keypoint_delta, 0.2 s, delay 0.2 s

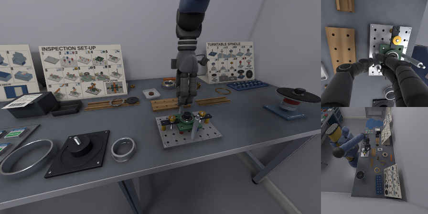R 86 220 374, 0 100 -10, 21 -10 -97, 1, tips 0 -12 176, 15 10 177, -15 12 178. Base. Head -3 34. Camera 316, 0 56 83, 100 0 0

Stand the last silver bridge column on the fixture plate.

R500504500501500495499501504t500506497i500497499m500494498 B500500500
